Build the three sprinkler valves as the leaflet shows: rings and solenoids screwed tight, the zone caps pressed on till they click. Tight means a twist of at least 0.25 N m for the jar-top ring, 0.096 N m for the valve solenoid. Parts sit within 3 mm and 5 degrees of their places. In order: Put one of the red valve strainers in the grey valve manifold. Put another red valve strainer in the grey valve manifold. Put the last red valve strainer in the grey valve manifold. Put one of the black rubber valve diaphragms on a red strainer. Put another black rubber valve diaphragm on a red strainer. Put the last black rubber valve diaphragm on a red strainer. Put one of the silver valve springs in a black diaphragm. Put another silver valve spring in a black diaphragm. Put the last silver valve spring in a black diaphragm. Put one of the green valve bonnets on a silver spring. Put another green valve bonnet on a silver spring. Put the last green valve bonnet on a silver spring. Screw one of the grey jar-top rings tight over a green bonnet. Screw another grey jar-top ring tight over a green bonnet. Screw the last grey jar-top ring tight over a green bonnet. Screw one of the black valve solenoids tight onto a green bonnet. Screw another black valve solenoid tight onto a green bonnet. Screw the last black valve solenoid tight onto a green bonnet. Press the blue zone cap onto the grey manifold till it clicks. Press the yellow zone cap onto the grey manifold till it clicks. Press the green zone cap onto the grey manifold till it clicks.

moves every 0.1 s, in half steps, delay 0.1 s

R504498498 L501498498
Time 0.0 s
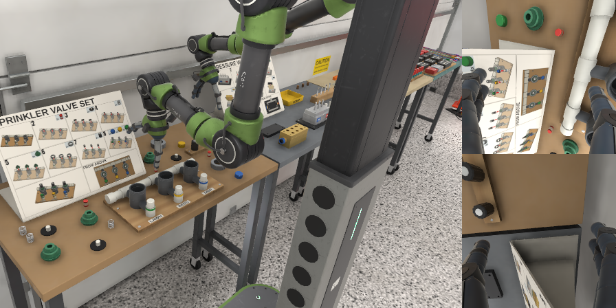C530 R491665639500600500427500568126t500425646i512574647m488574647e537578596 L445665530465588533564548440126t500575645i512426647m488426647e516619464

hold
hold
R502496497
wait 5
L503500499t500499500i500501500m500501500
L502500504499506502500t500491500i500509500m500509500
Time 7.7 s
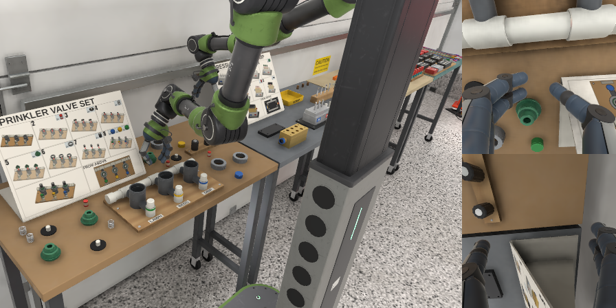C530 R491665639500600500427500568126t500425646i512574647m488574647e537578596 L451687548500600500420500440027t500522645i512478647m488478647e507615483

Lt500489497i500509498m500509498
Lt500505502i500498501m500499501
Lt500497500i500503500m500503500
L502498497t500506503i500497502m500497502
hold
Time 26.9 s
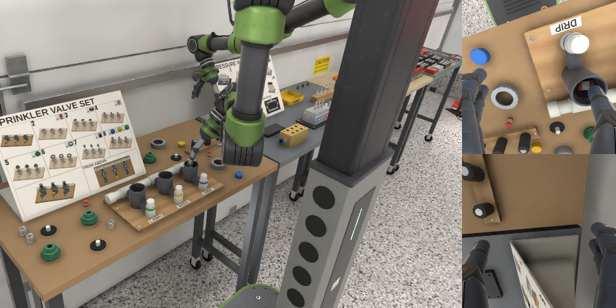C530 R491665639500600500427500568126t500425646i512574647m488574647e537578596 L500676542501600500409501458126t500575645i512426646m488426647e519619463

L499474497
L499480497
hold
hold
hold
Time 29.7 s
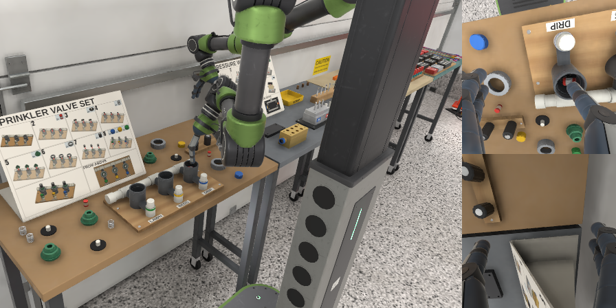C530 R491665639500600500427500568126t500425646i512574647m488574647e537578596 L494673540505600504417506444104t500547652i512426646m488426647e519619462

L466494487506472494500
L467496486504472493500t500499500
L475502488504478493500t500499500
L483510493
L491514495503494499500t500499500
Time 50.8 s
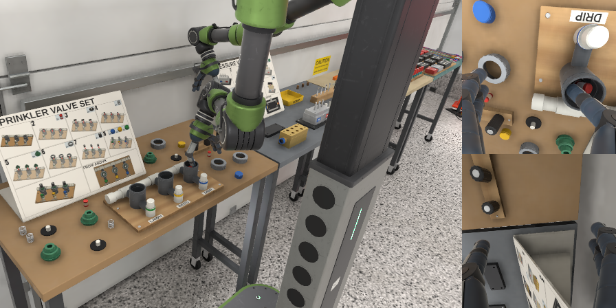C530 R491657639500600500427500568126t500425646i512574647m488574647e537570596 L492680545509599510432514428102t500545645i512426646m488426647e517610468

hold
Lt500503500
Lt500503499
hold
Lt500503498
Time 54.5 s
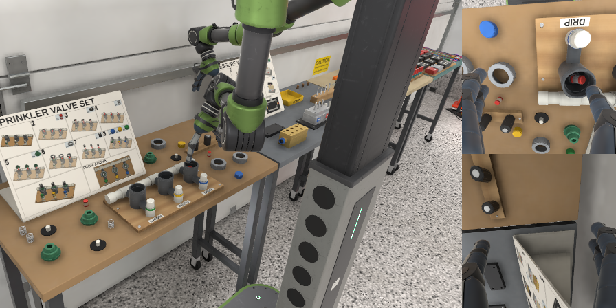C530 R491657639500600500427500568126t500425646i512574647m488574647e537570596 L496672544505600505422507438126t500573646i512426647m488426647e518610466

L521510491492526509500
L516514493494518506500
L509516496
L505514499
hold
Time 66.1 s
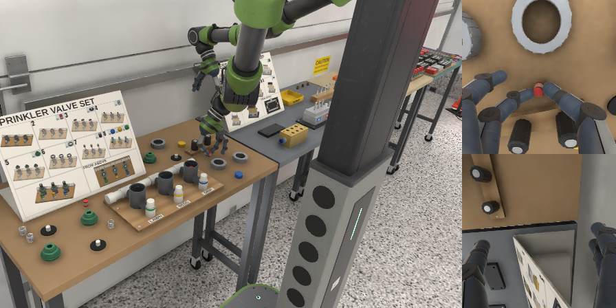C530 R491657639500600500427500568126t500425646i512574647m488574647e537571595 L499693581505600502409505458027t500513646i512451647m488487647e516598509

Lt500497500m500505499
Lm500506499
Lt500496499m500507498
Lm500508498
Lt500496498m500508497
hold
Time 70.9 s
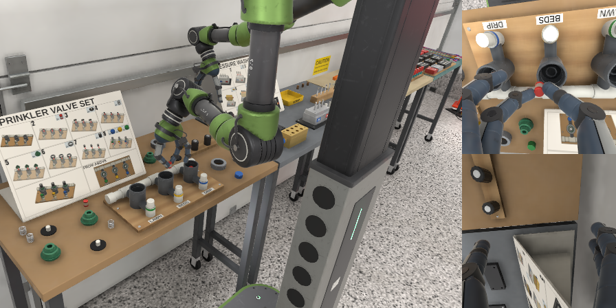C530 R491657639500600500427500568126t500425646i512574647m488574647e537570596 L468670516507600507421510440026t500513646i512451647m488489647e526610451

hold
L498506492
L500502496
hold
hold
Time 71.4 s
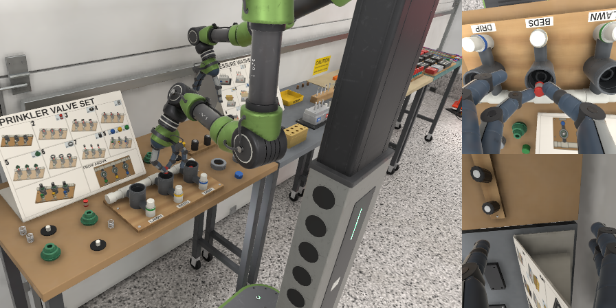C530 R491657639500600500427500568126t500425646i512574647m488574647e537570596 L466672513507600506421509440026t500513646i512451647m488489647e527609450

L501502498
L502508501
L502514501
L502516501
L503516499
L503514499
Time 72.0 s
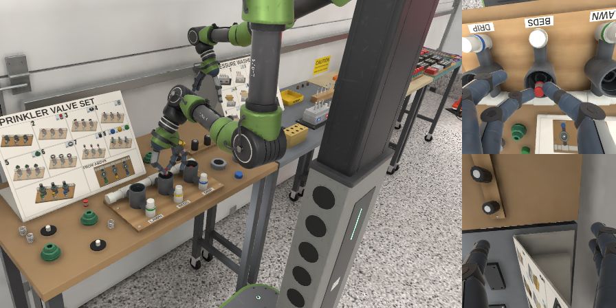C530 R491657639500600500427500568126t500425646i512574647m488574647e537570596 L466674513507600506421509440026t500513646i512451647m488489647e527609450

L501512498
L501510498
hold
L502504501
L502502501
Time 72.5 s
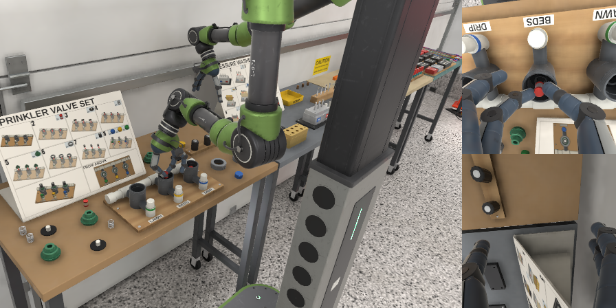C530 R491657639500600500427500568126t500425646i512574647m488574647e537570596 L466676513507600506421509440026t500513646i512451647m488489647e527609451

hold
L501500498
hold
hold
L502500497
hold
L502500497
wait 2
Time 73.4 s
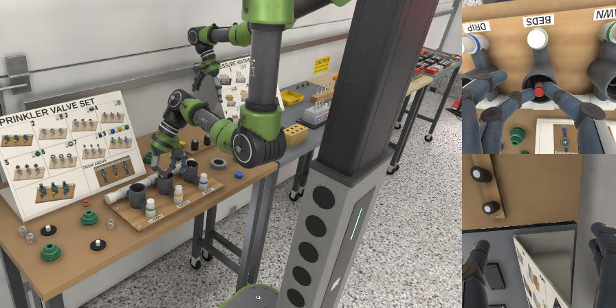C530 R491657639500600500427500568126t500425646i512574647m488574647e537570596 L466677513507600506421509440026t500513646i512451647m488489647e527609451

Lt500499500m500500499
hold
Lt500498499m500500498
Lm500502498
Lt500497499m500504498
Lm500506498
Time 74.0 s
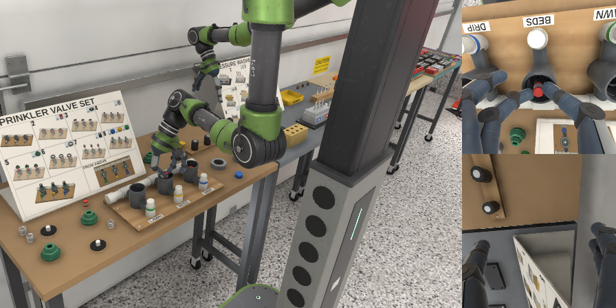C530 R491657639500600500427500568126t500425646i512574647m488574647e537570596 L466677513507600506421509440026t500512645i512451647m488487646e527609451

hold
hold
hold
Lt500503500m500499501
Lt500504500m500498502
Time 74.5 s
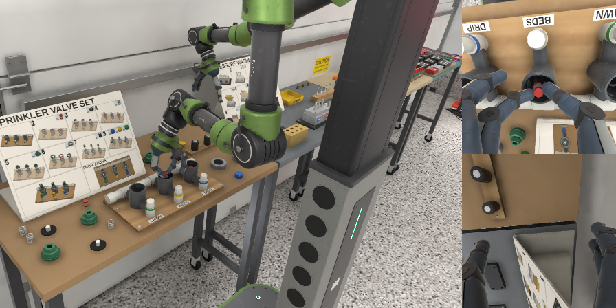C530 R491657639500600500427500568126t500425646i512574647m488574647e537570596 L466677513507600506421509440026t500513646i512451647m488488646e527609451

Lt500505500
Lt500505500m500500501
Lm500501500
Lt500503502m500501499
Lt500501503m500501499
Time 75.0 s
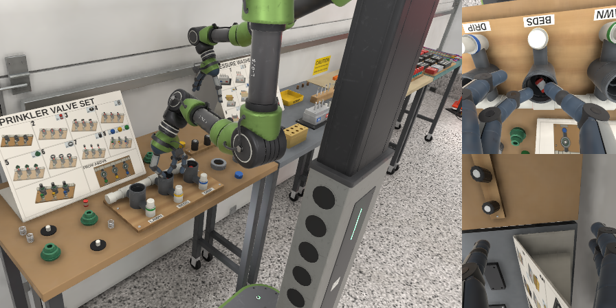C530 R491657639500600500427500568126t500425646i512574647m488574647e537570596 L466677513507600506421509440030t500516645i512451647m488486648e527609451

Lt500500503
Lt500499503
Lt500499501
Lt500500499
Lt500502498
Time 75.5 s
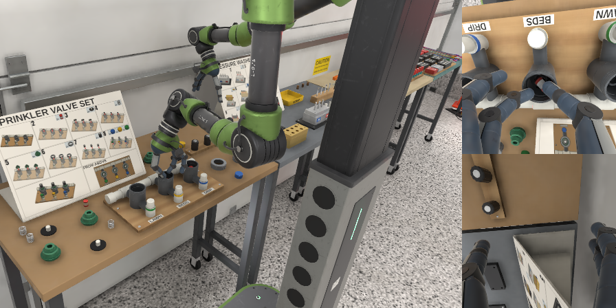C530 R491657639500600500427500568126t500425646i512574647m488574647e537570596 L466677513506600506421509440026t500513647i512451647m488487647e527609451

Lt500505498
Lt500507498
L501492498t500506498
L502480497
L504474498500504500500t500501502
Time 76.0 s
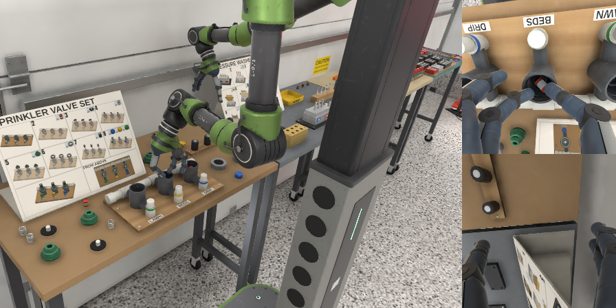C530 R491657639500600500427500568126t500425646i512574647m488574647e537570596 L466677513507600506421509440031t500517644i512451647m488487647e527609451

L510474499500512500500t500497502
L518480501501520498500t500496502
L523486504501528498500t500496501
L527492506501532498500t500498500
L528496507499534497500
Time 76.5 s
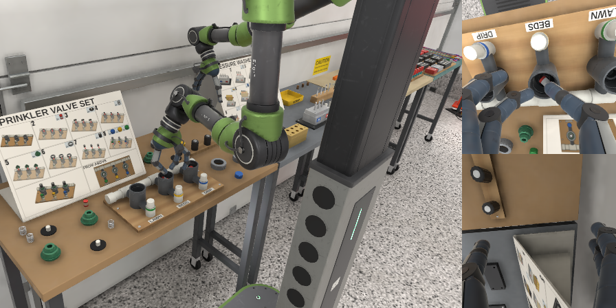C530 R491657639500600500427500568126t500425646i512574647m488574647e537570596 L469672514508600506414510449029t500515646i512451647m488487647e528609447

L529498505499536497500
L528498507501536498500
L528496504501536498500
L528496504501534498500
L528496504501532498500
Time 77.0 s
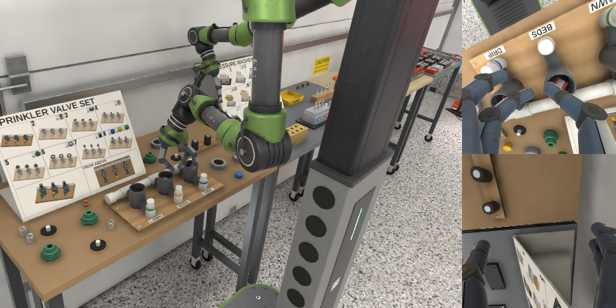C530 R491657639500600500427500568126t500425646i512574647m488574647e537570596 L474672515510599503405511470028t500514645i512451647m488487647e529608444

L525498505501528498500
L519498504501520498500
hold
hold
hold
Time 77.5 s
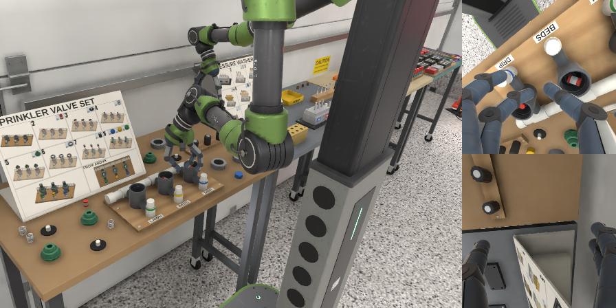C530 R491657639500600500427500568126t500425646i512574647m488574647e537570596 L478672516512599501402512487028t500514645i512451647m488487647e530608441

hold
Lt500512500i500514500m500493499
Lt500514501
Lt500515501m500492500
Lt500516501m500490501
Lt500515500m500489501
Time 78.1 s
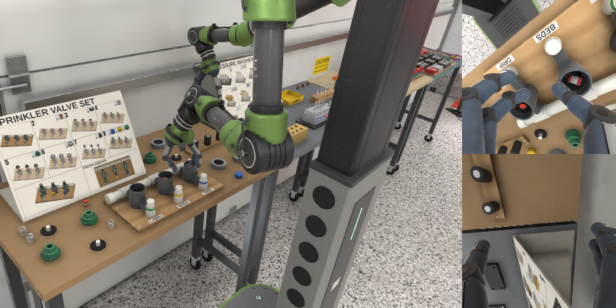C530 R491657639500600500427500568126t500425646i512574647m488574647e537570596 L478672516512599502402512487040t500529646i512464647m488480646e530607441

Lt500514499m500490500
Lm500491500
hold
hold
hold
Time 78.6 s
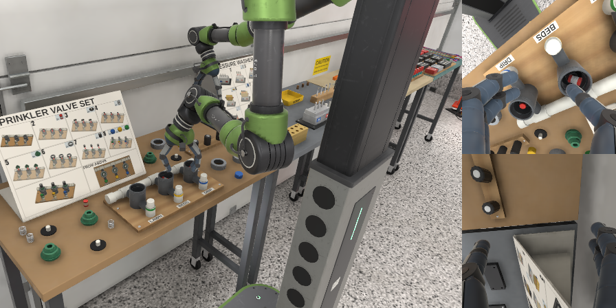C530 R491657639500600500427500568126t500425646i512574647m488574647e537570596 L478672516512599502402512487062t500545646i512465647m488467647e530607441

hold
L502504501
L503510502
L505518503
L503522502
L503522499
L501520498
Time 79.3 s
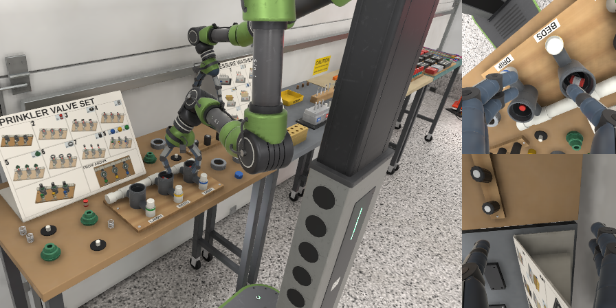C530 R491657639500600500427500568126t500425646i512574647m488574647e537570596 L478674516512599502402512487063t500545646i512465647m488466647e529608442

L502518497
L502516497
L502512497
L503510499
L503508499
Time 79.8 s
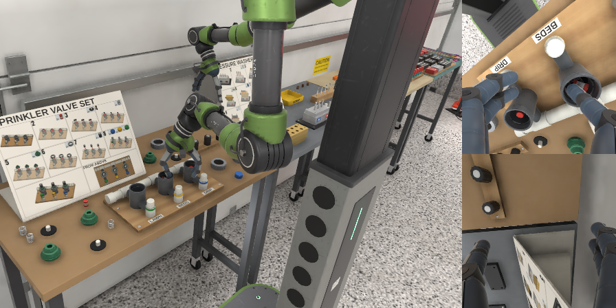C530 R491657639500600500427500568126t500425646i512574647m488574647e537570596 L478678516512599502402512487063t500545646i512465647m488466647e529608442

L502506501
L500504500
hold
L501502498
L501502498
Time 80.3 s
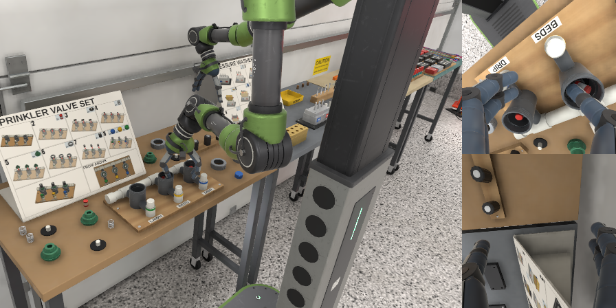C530 R491657639500600500427500568126t500425646i512574647m488574647e537570596 L478679517512599502402512487063t500545646i512465647m488466647e529608442

hold
hold
hold
hold
hold
L501498498t500502499
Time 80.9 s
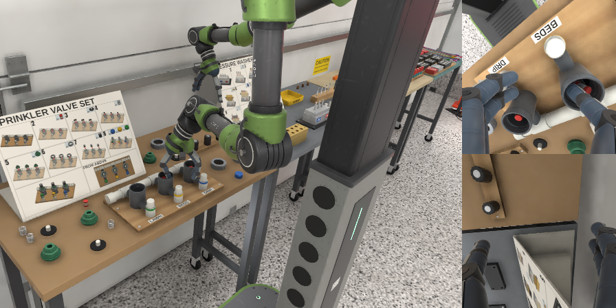C530 R491657639500600500427500568126t500425646i512574647m488574647e537570596 L478679516512599502402512487063t500545646i512465647m488466647e529608442

hold
hold
L501496498
Lt500501501
L501494498
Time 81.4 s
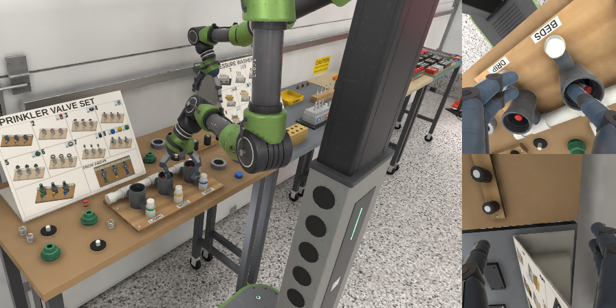C530 R491657639500600500427500568126t500425646i512574647m488574647e537570596 L478679516512599502402512487064t500546645i512465647m488466647e529608442

L501492498t500499501
L501490498t500498501
L501486498t500499500
L501482498
L501476498
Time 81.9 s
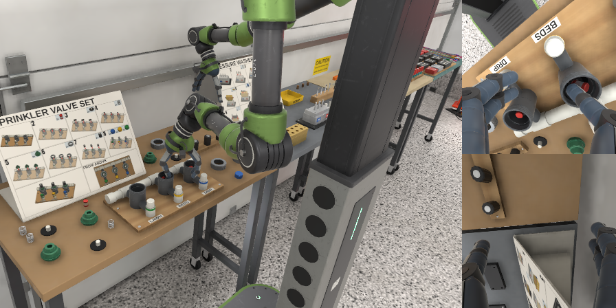C530 R491657639500600500427500568126t500425646i512574647m488574647e537570596 L478677516512599502402512487063t500545646i512465647m488466647e529608442

L503474499
L503474499
L503478499
hold
hold
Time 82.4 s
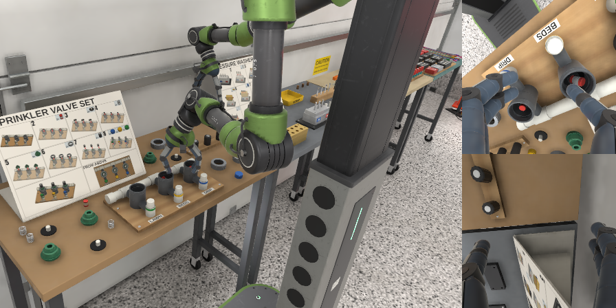C530 R491657639500600500427500568126t500425646i512574647m488574647e537570596 L478673516512599502402512487063t500545646i512465647m488466647e529608441

hold
hold
L501498498t500514500i500485500m500485500
Lt500506502
Lt500505502i500484500m500484500
Lt500504502i500484499m500484499
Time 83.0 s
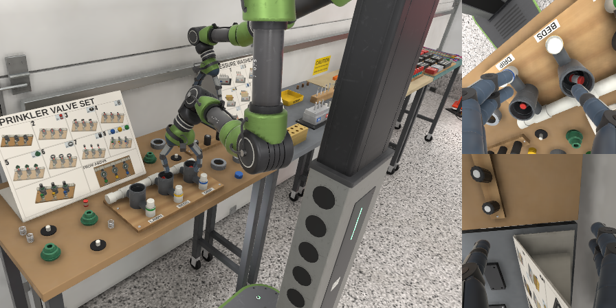C530 R491657639500600500427500568126t500425646i512574647m488574647e537570596 L478672516512599502402512487083t500554647i512453647m488454647e529608441

Lt500507501i500486498m500485498
Lt500508500i500488498m500488498
Lt500509500i500491499m500491499
Lt500509499m500493499
Lt500509499i500494500m500494500
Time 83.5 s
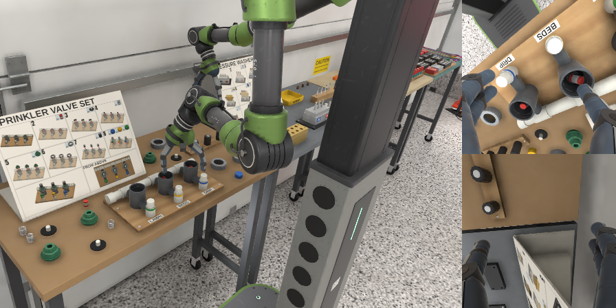C530 R491657639500600500427500568126t500425646i512574647m488574647e537570596 L478672516512599502402512487110t500562648i512436646m488436646e529608441

Lt500509497i500494499m500494499
Lt500507498i500494499m500495499
Li500494499m500495499
Li500495499m500495499
Li500495499m500496499
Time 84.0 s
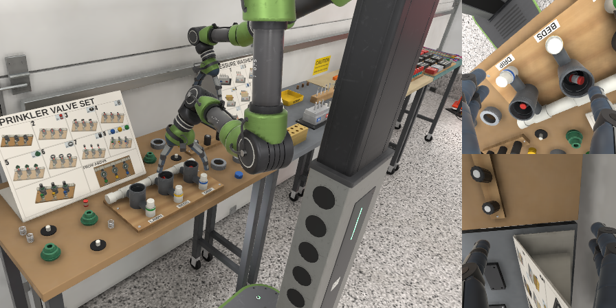C530 R491657639500600500427500568126t500425646i512574647m488574647e537570596 L478672516512599502402512487126t500575645i512424644m488425644e529608441

L504500500499500502500i500495499m500496499
L509504505499496506500i500495498m500496499
L512506507498492511500i500495498m500496499
L516508509496490514500i500495498m500496499
L517508507498490515500m500496499
L515508506498490515500i500497499m500496499
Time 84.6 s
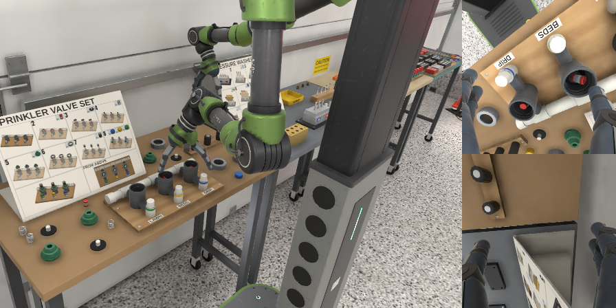C530 R491657639500600500427500568126t500425646i512574647m488574647e537570596 L480673517507600501402507484126t500575645i512417642m488419643e528608441

L511506504m500496498
L507504504499496506500
Lm500498499
hold
L501498498
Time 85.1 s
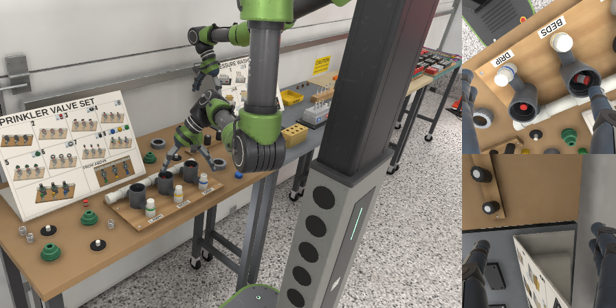C530 R491657639500600500427500568126t500425646i512574647m488574647e537570596 L481674519500600500402500480126t500575645i512413641m488414641e526608441

hold
L502500497
L501506494
L501512491
L501516491
L501516494
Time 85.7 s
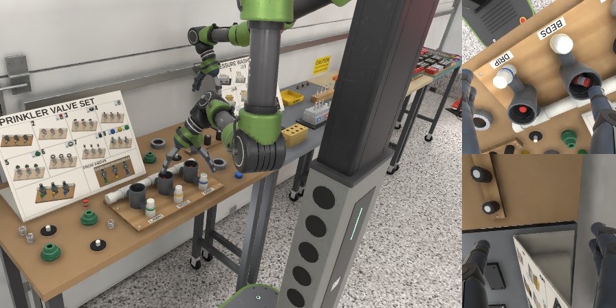C530 R491657639500600500427500568126t500425646i512574647m488574647e537570596 L481676518500600500402500479126t500575645i512413641m488413640e526608440

L500514496
L502512497
L502510497
hold
L503502499
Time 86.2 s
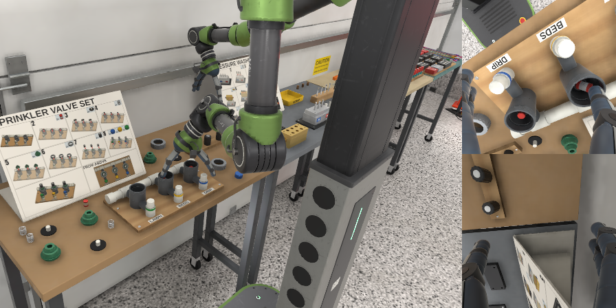C530 R491657639500600500427500568126t500425646i512574647m488574647e537570596 L481678517500600500402500479126t500576645i512413641m488413640e526608440

L504500500t500499500
L504500500
L506500501t500498500
L506500501t500497501
L506498501
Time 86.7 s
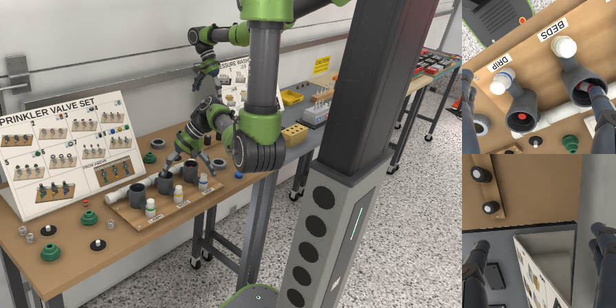C530 R491657639500600500427500568126t500425646i512574647m488574647e537570596 L482679518500600500402500479126t500576645i512413641m488413640e526608440

L506498501t500497502
L506498501t500500501
Lt500502500
Lt500502499
hold
hold
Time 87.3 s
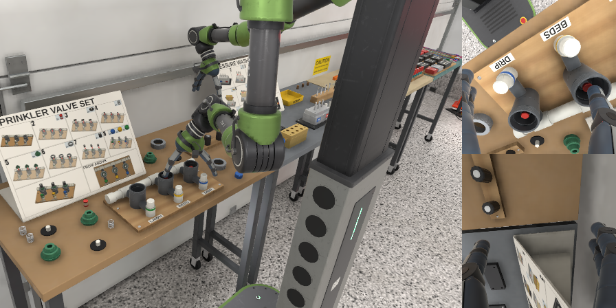C530 R491657639500600500427500568126t500425646i512574647m488574647e537570596 L483678518500600500402500479126t500575646i512413641m488413640e525608440

L504498500
L506500501
L504502500
L503506499
L503506499
hold
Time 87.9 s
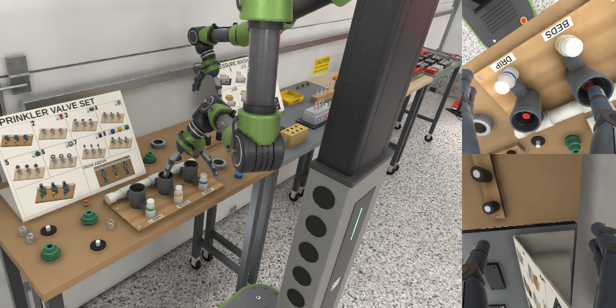C530 R491657639500600500427500568126t500425646i512574647m488574647e537570596 L483679518500600500402500479126t500575646i512413641m488413640e525608440

L503502499
hold
hold
hold
L501492498
L501484498
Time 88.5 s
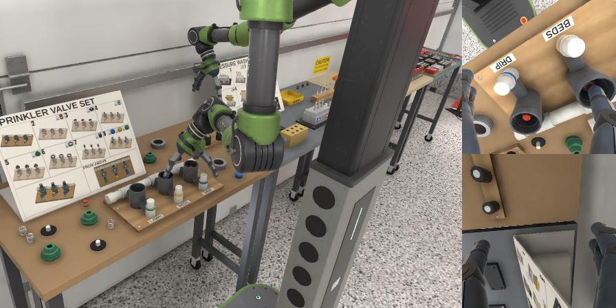C530 R491657639500600500427500568126t500425646i512574647m488574647e537570596 L483680519500600500402500479126t500575645i512413641m488413640e525608441

L501474498
L503468499
L502464501
L501466498
L501476498
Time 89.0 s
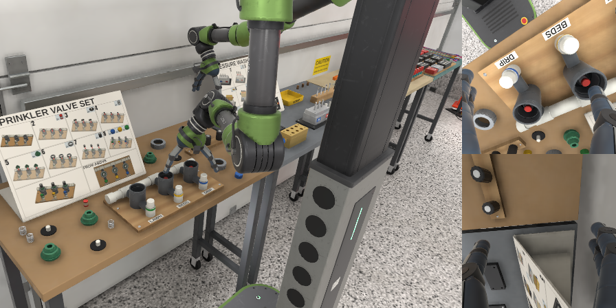C530 R491657639500600500427500568126t500425646i512574647m488574647e537570596 L483674519500600500402500479126t500575645i512413641m488413640e525608440

hold
L501494498
hold
hold
hold
L490498494500496500500t500492500i500521506m500521506
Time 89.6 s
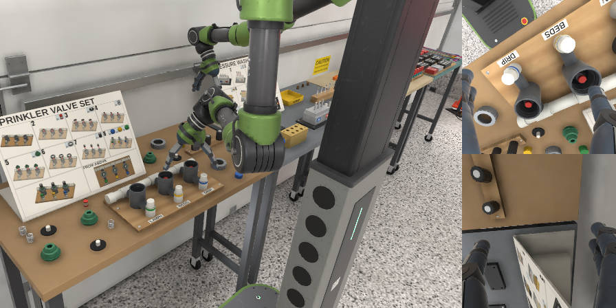C530 R491657639500600500427500568126t500425646i512574647m488574647e537570596 L483672519500600500402500479126t500575645i512413641m488413640e525608440

L476496489500492500500t500488500i500525506m500525506
L458494481500486500500t500489500i500520504
L442492473500480500500t500489500i500514501m500515501
L424490463500474500500t500489499i500512500m500513500
L409488457500468500500t500489500i500512500m500513500
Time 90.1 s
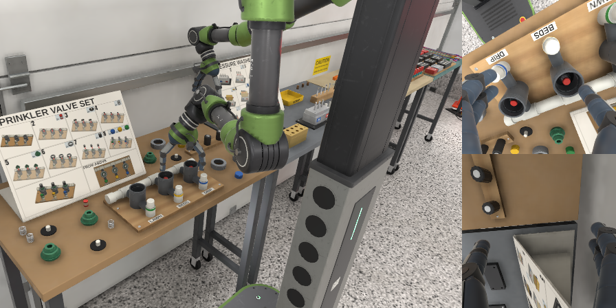C530 R491657639500600500427500568126t500425646i512574647m488574647e537570596 L476671516501600500404501471102t500560646i512441647m488441646e527608441

L400486454499466502500t500489500i500512500m500512500
L395486454499464502500t500488500i500512500m500513500
L395490454499462502500t500489500i500512500m500513500
L393496453501460503500t500489500i500512500m500512500
L391502453502458501500t500488500i500512500m500512500
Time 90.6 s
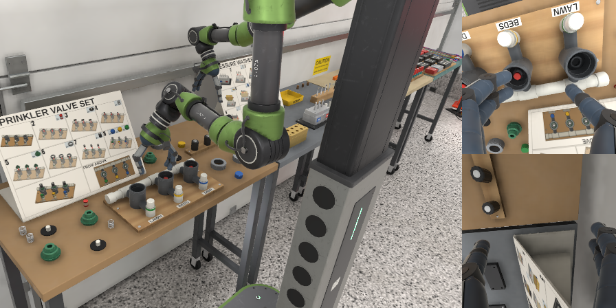C530 R491657639500600500427500568126t500425646i512574647m488574647e537570596 L455669507501600500414501449065t500542646i512459647m488461646e529609450

L388504454503456499500t500488500i500512500m500512500
L386508458501456498500t500488500i500512500m500512500
L385510459501456498500t500489500i500512500m500510500
L385510459501456498500t500494498i500504499m500504499
L389512460503458499500t500497500i500503500m500502500
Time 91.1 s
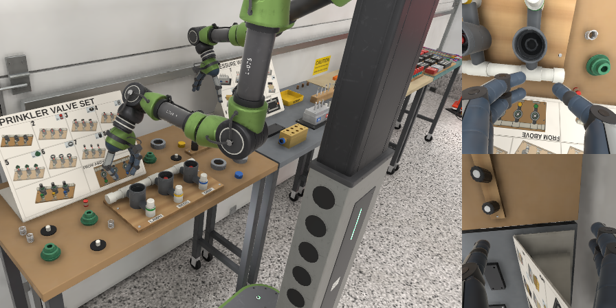C530 R491657639500600500427500568126t500425646i512574647m488574647e537570596 L432671498502600503434504425031t500525646i512476647m488477646e518610462

L399518463503462499500t500495499i500503499m500503499
L414526469500468500500t500488497i500509498m500509498
L434538478500480500500t500498500i500502500m500501500
L453548485t500493498i500506499m500506499
L469552489t500506502i500497501m500497501
